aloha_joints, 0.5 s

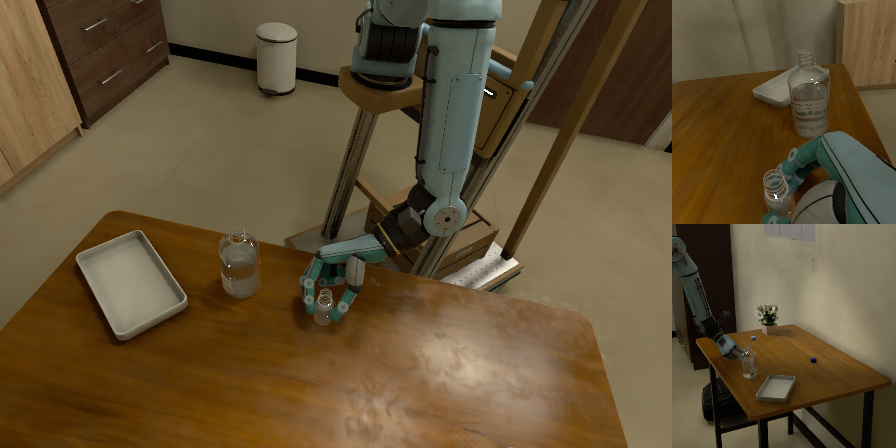R joints -57 46 6 118 83 -56 40, 655 358 34, 57 42 -71, 58 -82 -1, 21, tips 15 26 125, 24 61 125, 7 64 126, -10 42 56, -22 42 51. Torso joints 525. Camera 880 635 576, -45 -55 -71, -83 55 10
[-1.002, 0.805, 0.102, 2.064, 1.455, -0.977, 0.697, 0.22, 0.015, 0.026, 0.125, 0.024, 0.061, 0.125, 0.007, 0.064, 0.126, -0.010, 0.042, 0.056, -0.022, 0.042, 0.051, 0.525]

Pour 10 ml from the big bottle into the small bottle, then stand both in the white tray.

[-1.010, 0.819, 0.098, 2.055, 1.461, -0.992, 0.686, 0.07, 0.016, 0.038, 0.122, 0.023, 0.056, 0.124, 0.006, 0.057, 0.124, -0.011, 0.042, 0.056, -0.021, 0.041, 0.051, 0.525]
